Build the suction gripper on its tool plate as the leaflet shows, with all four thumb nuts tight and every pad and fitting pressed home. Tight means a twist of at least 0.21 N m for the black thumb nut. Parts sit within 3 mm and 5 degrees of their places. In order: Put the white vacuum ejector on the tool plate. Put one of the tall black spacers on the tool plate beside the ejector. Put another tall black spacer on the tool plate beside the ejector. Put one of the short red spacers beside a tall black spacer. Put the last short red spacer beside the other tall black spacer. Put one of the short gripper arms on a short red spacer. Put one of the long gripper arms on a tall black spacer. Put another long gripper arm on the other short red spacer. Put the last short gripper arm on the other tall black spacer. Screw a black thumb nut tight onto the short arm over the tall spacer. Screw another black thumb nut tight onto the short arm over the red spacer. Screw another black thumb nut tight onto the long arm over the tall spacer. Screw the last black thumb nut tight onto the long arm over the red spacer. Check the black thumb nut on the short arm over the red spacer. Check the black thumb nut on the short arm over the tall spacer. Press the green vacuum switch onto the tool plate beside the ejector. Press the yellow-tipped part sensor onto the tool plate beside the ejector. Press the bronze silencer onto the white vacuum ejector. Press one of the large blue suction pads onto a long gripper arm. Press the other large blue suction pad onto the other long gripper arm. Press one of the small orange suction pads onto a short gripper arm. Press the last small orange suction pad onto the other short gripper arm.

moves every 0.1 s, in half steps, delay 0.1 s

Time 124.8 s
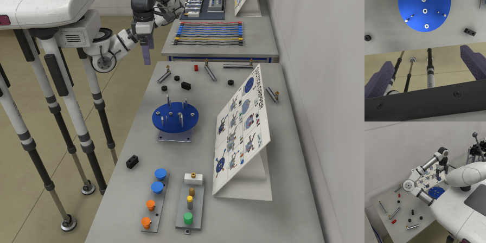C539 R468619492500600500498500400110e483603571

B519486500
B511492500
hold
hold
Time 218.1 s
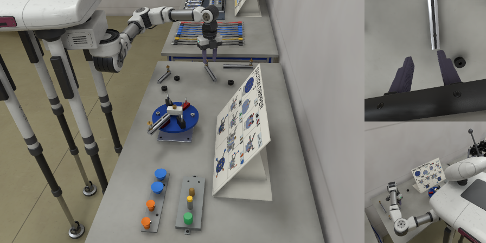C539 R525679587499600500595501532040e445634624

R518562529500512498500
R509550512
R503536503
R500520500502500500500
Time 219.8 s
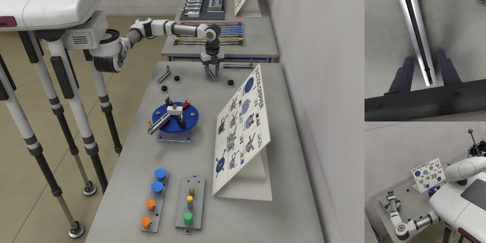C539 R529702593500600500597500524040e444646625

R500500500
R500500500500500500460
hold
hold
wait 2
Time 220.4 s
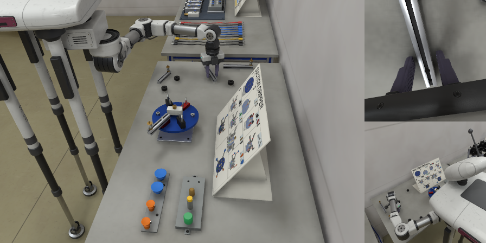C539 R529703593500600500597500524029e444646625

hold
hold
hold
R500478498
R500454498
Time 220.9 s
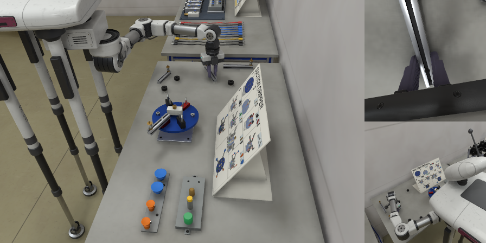C539 R529702593500600500597500524020e444646625

R499426494
R493410489
R479414468500498500500
R463428445
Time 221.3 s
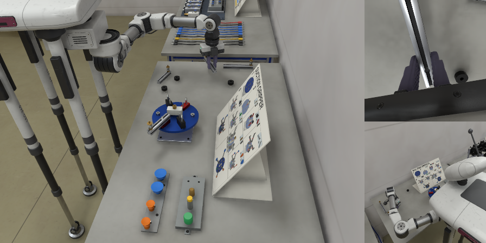C539 R528687591500600500597500525020e444640625

R452448426500496500500
R448462418500496502500
R448470416499496502500
R448468416498496500500
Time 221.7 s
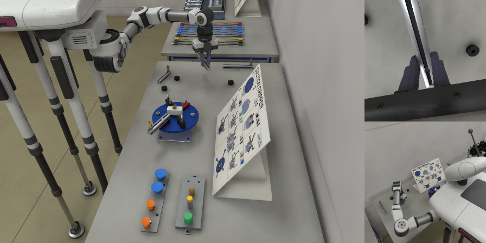C539 R518677576500600501596500527020e443633625

R448468416500494500500
R449470414
R449470412500496502500
R445470413498496500500
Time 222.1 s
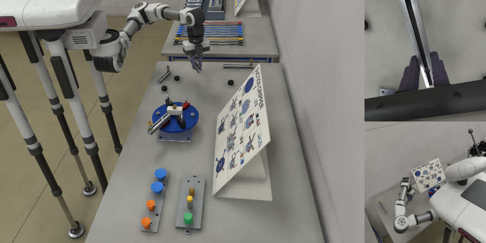C539 R507670559500600501595500530020e444627623

R443468415498496500500
R442468418498496500500
R439466416500496502500
R439468414500494502500
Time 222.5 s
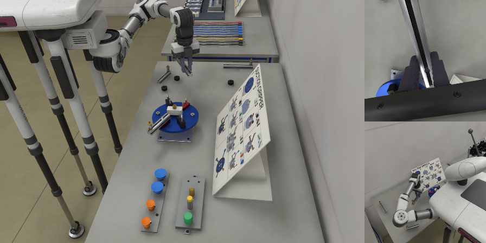C539 R495664542500600500594500533020e449620619

R442470410
R445474407498496500500
R447482406498496500500e565474446
R451492411498496500500e574492444
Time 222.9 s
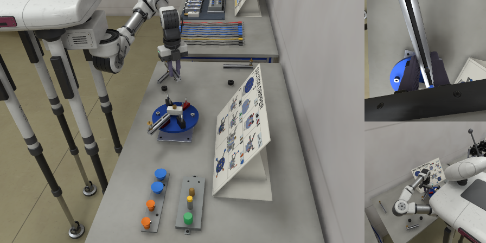C539 R483658523500600501593500536020e458609611

R460512432498496500500e570506451
R471528452e561524464
R483536475
R494532491
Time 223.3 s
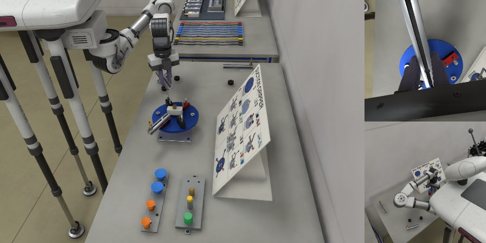C539 R476661510500600500592500538020e471610601

R500522500
R502518500e508512500
R502514500
R501510498
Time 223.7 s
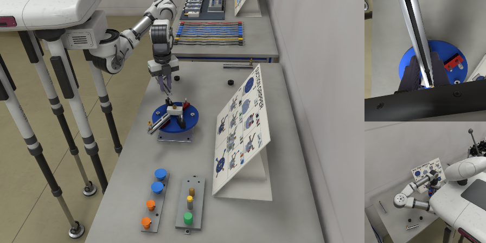C539 R476666510500600500592500538020e474613601

hold
R500502500
hold
hold
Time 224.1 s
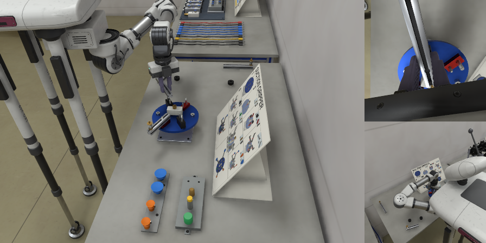C539 R476667510500600500592500538020e475614600

hold
R500500498
R501500498
R501502498
hold
R500502498
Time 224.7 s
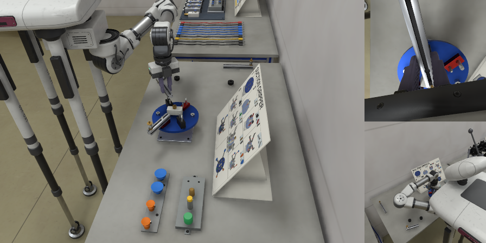C539 R476668510500600500592500538020e475614600

R500502498
R500504500
R500504500
R501506498
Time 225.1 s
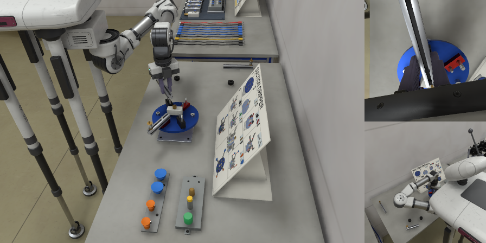C539 R476668509500600500592500538020e475614600

R500506498
R500506498
R500508498
R501506498
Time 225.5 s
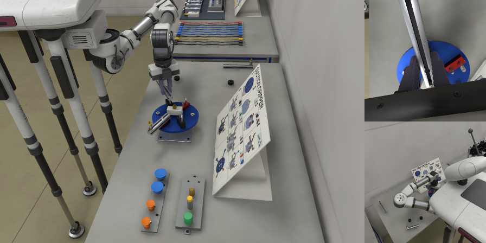C539 R476670509500600500592500538020e476614600

hold
R501500498500500500500
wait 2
R501502498
R502502500
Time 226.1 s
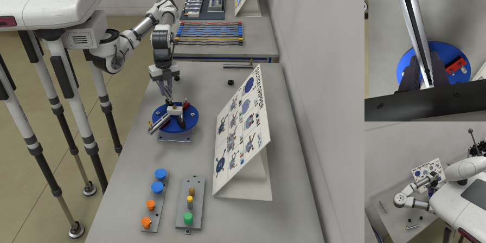C539 R476670509500600500592500539020e476614599

R502502500
R500502502
hold
hold
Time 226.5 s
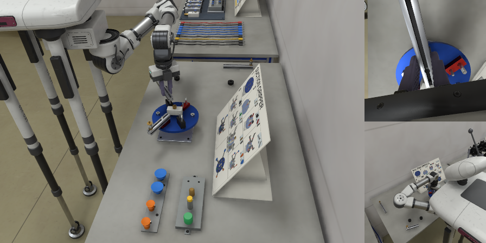C539 R476671510500600500592500538020e475615600

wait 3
R499498502
hold
R500500500
R500502500
R500504500
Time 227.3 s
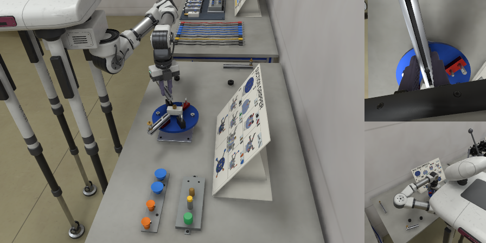C539 R476671510500600500592500538020e475615600

R500504498
R500504498
R500504500
R498506500
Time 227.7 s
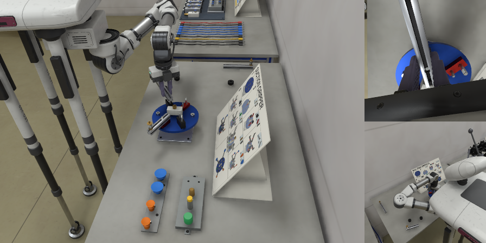C539 R476672509500600500592500538020e476615600

R500508500
R500510500
R500510500
R500508500
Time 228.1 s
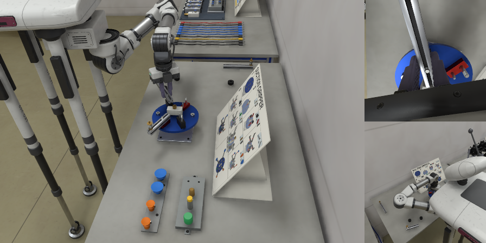C539 R476674510500600500592500538020e476616600

R500508502
R500506502
hold
R500502500
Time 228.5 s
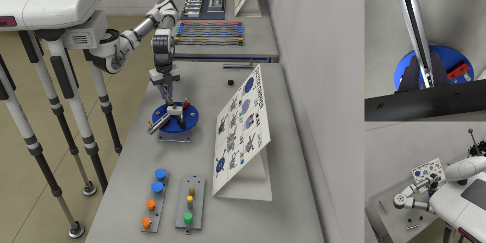C539 R476675510500600500592500538020e476616600

R500504500
hold
R500506500
R500500500
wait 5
R500500500500500500518
hold
hold
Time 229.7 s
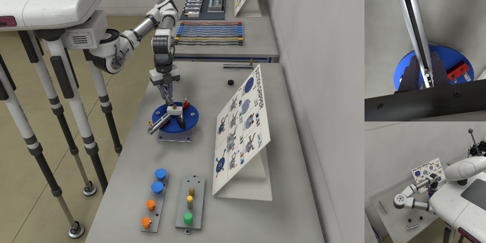C539 R476676510500600500592500538020e476616600

hold
hold
hold
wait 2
R500480498
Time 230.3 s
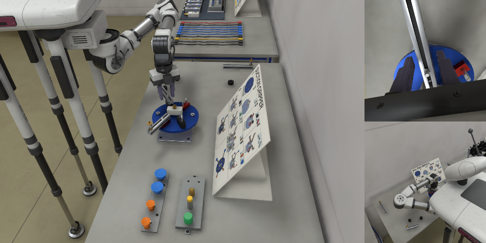C539 R476676510500600500592500538038e476616600

R501456496
R507430502500498500500
R515422517500494500500
R533442549500486500500
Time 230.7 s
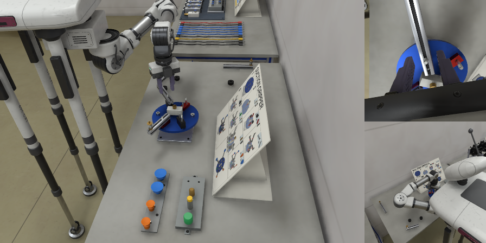C539 R477663511500600500592500540038e473612601

R552476575500480500500
R562500587500476502500
R561510584500474502500
R562512581502474500500
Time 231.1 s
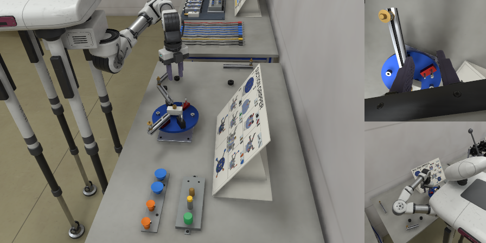C539 R487660525499600499585501552038e465616609

R564512583502474500500
R565510585502474500500
R564510583502474500504
R563512585501474498500e457488517
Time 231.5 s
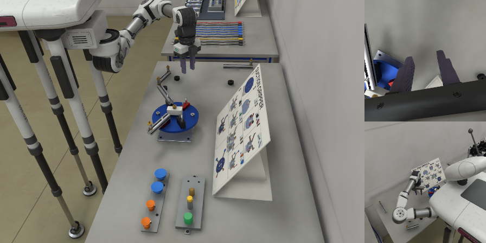C539 R500662542499600500574501567038e455621617

R565514587500474498500e462482512
R567514586500474500500
R567516584502476500500
R564514583502476500497
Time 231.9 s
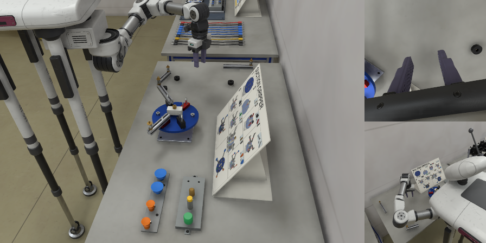C539 R515666561499600500559501581042e448620620

R562512581501474498500
R562512581501474498500
R562516581502474500508
R560518580500474500500
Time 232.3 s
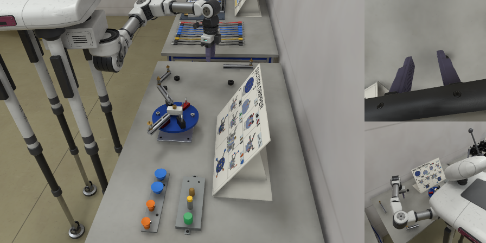C539 R528668578499600500543500590039e449622620

R559516578500476498500
R562516579501476498500
R566520580502478500500
R565526578502478500500
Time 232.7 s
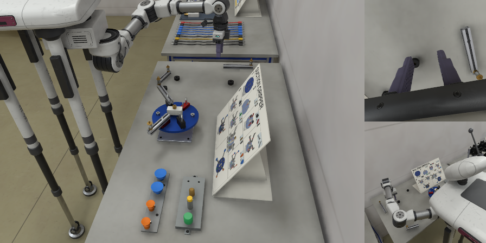C539 R541672595499600499527501596040e454624618

R562532575502480500500
R560540571501482498500
R557548568501484498500
R543556549502490500500
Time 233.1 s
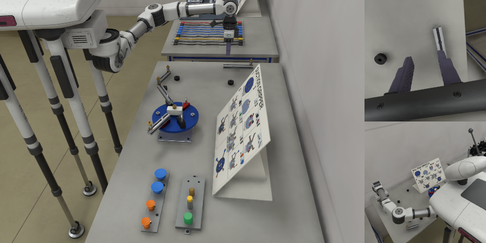C539 R551678608499600499515501599040e461627616

R527560526502494500500
R513552509
R505538503
R503520497
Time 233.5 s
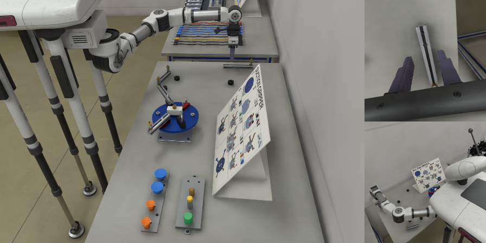C539 R556689614499600500511500599040e466633613

hold
hold
R500500500
hold
R502510501
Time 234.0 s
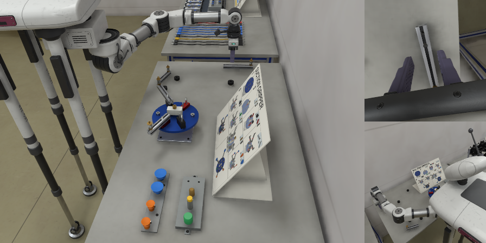C539 R556691614500600500511500599040e466635613

R504522501500502500500
R504534501
R504538499
R504538499
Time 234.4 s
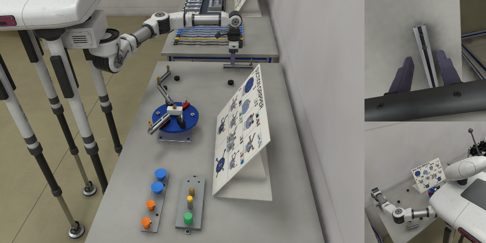C539 R557696614499600500512500599040e467637613

R502536500
R500528502
R500518502
R500508502
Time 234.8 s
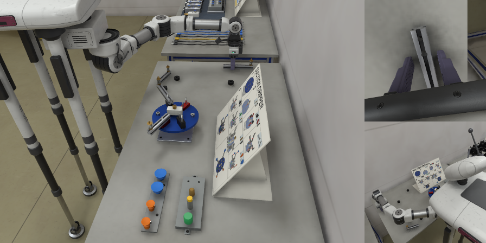C539 R558703614499600500512500599040e467640613

R500504500
hold
R500500500500502500460
hold
hold
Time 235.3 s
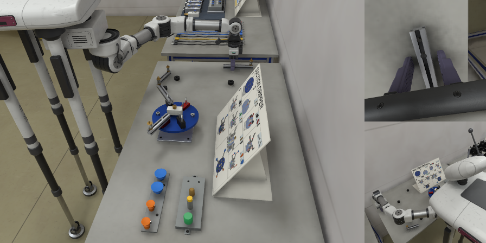C539 R558703614500600500512500599040e467641613

hold
hold
hold
hold
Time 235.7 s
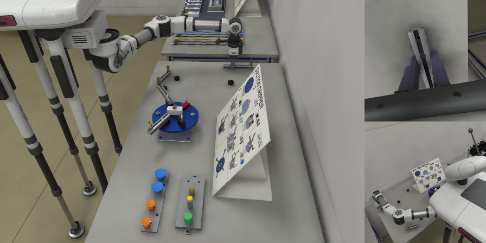C539 R558703614500600500513500599020e467641613

hold
R498480500
R498456499
R498424499500498498500
R494406493498496499500
R483412467498490500500
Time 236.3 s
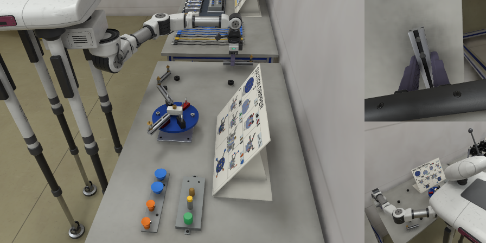C539 R557693613500600500512500599020e466634613

R470432438500482500500
R458456418500474500500
R451470411500472500500
R448480408499470502500e474486511
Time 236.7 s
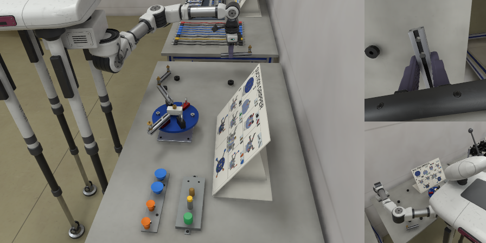C539 R552681603500600500501500600020e462628615

R449480406499470502500
R452478407498470500500
R454476409500470500500
R454474409500470500500
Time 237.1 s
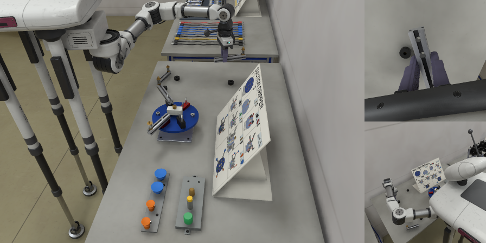C539 R541676584500600500480500598020e457624617

R452472409498470500500
R450470410498472500500
R448470410498472500500
R450474410500470500500
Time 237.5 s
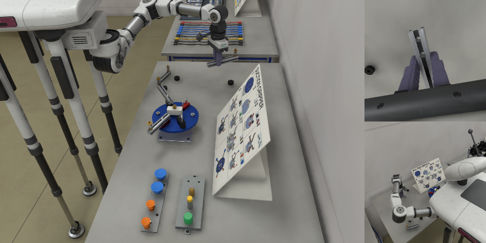C539 R531671566500600500460500591020e456618615

R451478413500470500500e511472485
R453478411498470500500
R452476407498472500500e530496482
R449478406500472500500
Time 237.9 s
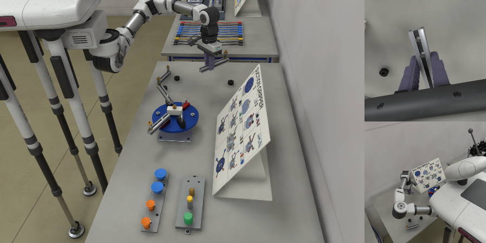C539 R520665545500600500439500579020e460611611

R447482406500474500500e543502473
R447486404500478500500e549506467
R447490404498482500500
R445496407499486502500e550496454
